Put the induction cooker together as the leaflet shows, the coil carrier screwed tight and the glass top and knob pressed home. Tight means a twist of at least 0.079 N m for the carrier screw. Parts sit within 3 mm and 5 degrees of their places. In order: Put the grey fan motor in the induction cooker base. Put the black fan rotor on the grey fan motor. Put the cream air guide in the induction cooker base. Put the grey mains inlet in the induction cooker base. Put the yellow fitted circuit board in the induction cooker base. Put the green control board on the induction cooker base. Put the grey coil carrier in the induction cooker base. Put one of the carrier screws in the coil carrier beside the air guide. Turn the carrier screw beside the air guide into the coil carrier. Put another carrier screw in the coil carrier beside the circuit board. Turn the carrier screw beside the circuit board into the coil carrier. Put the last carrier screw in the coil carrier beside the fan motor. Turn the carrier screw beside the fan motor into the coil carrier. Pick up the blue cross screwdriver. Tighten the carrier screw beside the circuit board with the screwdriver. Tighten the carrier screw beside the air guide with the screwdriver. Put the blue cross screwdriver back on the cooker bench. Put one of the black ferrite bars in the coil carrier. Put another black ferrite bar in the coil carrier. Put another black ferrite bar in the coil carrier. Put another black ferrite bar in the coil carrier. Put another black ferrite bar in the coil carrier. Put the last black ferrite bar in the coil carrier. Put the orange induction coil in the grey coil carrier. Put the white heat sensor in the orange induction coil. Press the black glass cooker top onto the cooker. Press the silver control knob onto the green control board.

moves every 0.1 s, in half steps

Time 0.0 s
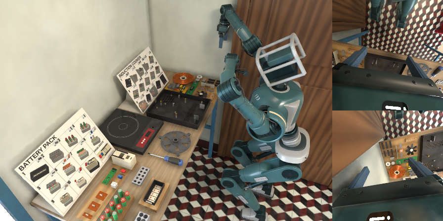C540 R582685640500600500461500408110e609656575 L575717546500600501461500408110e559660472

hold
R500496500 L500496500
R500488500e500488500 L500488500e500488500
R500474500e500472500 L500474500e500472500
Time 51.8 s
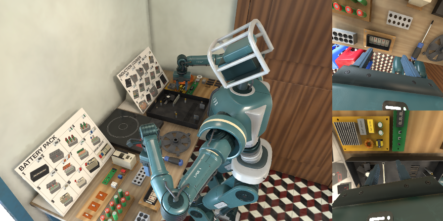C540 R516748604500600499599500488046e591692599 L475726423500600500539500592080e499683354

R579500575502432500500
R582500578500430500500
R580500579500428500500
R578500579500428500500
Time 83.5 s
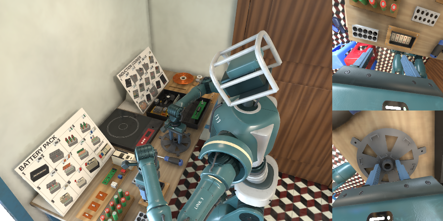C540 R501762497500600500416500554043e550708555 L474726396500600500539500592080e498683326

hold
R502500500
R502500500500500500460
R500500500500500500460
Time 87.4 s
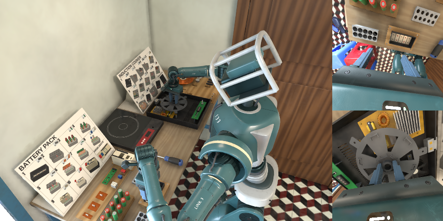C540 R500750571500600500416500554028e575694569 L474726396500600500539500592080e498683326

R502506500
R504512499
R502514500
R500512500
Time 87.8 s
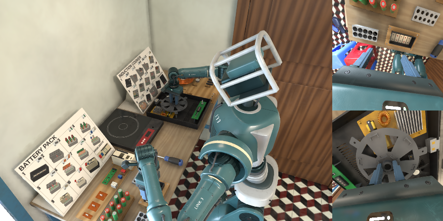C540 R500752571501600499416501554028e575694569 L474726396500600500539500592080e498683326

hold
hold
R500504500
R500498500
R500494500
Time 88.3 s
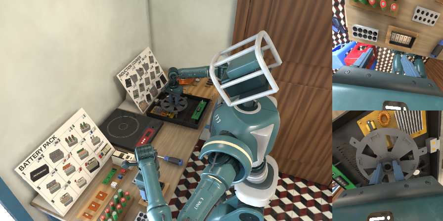C540 R500752571501600499416501554028e575694569 L474726396500600500539500592080e498683326

R500490500
R500492500
hold
hold
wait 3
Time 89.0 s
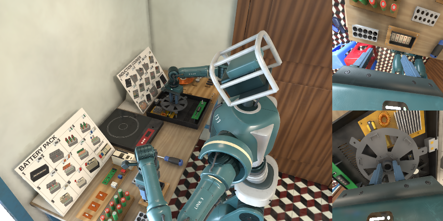C540 R500751571500600500416500554028e575694569 L474726396500600500539500592080e498683326

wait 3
R500504500
R500510500
R500512500
R500512500
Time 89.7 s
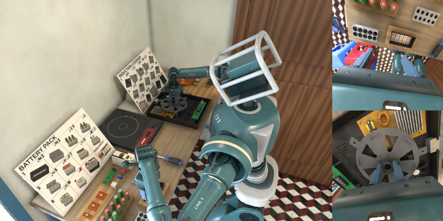C540 R500752571500600499416500554028e575694569 L474726396500600500539500592080e498683326

hold
R500506498502498500500
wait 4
R500506498500500502500
hold
hold
R498506498
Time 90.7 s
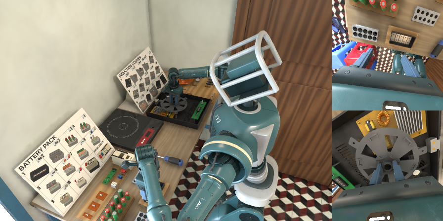C540 R500753571500600500416500554028e575695569 L474726396500600500539500592080e498683326

R498506498500502502500
hold
hold
R498502500500500500500
hold
R500502500500498500500
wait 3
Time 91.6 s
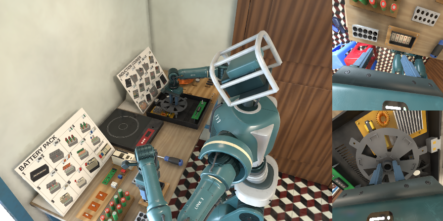C540 R500753571500600500417500555028e575695569 L474726396500600500539500592080e498683326

R500502500500498500514
R500502500500498500509
hold
hold
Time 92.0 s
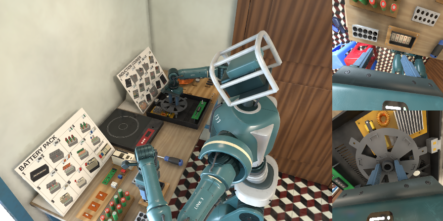C540 R500753571500600500416500555037e575695569 L474726396500600500539500592080e498683326

hold
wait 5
R502488502
R509472502500502500483
R524462508500508502500
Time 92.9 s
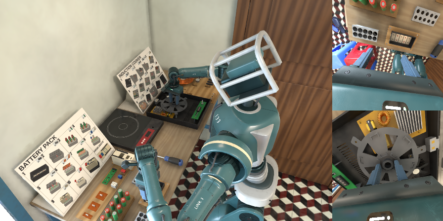C540 R501750571500600500416500555033e576694569 L474726396500600500539500592080e498683326

R543464514500516500500
R565476522500524500500
R583492529500530500500
R593500531498534500500
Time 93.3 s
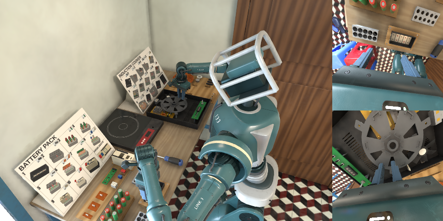C540 R514745576500600501427499568020e590689571 L474726396500600500539500592080e498683326

R597500531498534500500
R597500531500534500500
R595502531500534498500
R595502531500536498500
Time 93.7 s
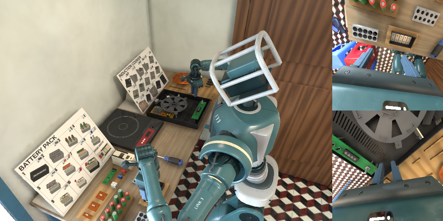C540 R535746583500600500447500585020e609682569 L474726396500600500539500592080e498683326

R595500531500534500500
R595500531500534500500
R589504528498532500500
R569520522498526500500
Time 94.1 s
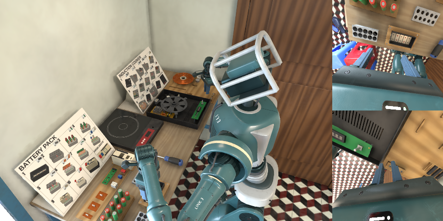C540 R556746590500600500471500596020e624673563 L474726396500600500539500592080e498683326

R550534517500518500500e522492488
R528536509
R509528504500502500500
R502518500
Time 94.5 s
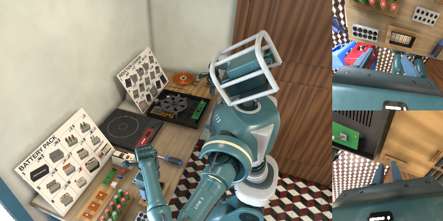C540 R563753592500600499479501598020e627672562 L474726396500600500539500592080e498683326

hold
hold
hold
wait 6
R498498500
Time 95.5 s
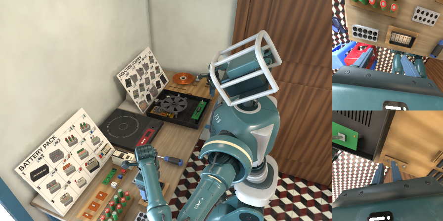C540 R563754592500600499479501598020e627672562 L474726396500600500539500592080e498683326

hold
hold
hold
R500510500
R500520500502502498500
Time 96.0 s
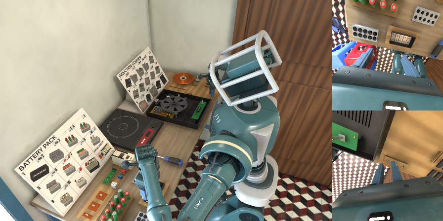C540 R562754592500600499479501598020e626672562 L474726396500600500539500592080e498683326

R500526502
R500528502
R500524500
R500516500
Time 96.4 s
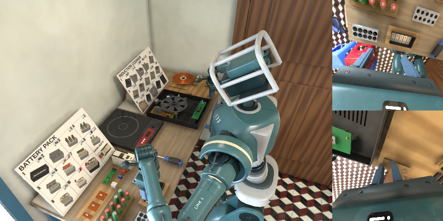C540 R562760592501600500480500598020e624674563 L474726396500600500539500592080e498683326

R500508500
hold
hold
R500500500500500500480
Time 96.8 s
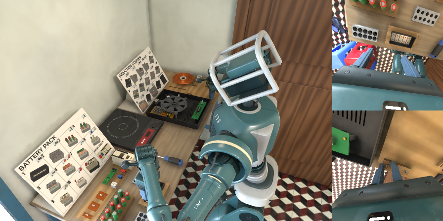C540 R562761592501600500480500598020e624674563 L474726396500600500539500592080e498683326

hold
hold
hold
hold
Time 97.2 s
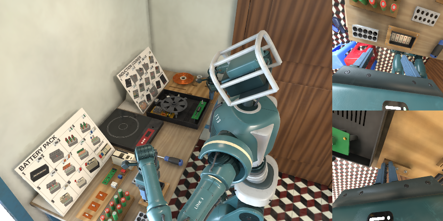C540 R562761592501600500480500598007e624674563 L474726396500600500539500592080e498683326

hold
R500482500
R500462500
R496444499500496500500
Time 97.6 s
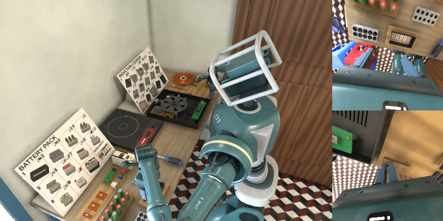C540 R562757592501600500480500598007e625673563 L474726396500600500539500592080e498683326

R489436498500490500500
R471444495500474500500
R450462491498454500500
R429482491498436500500
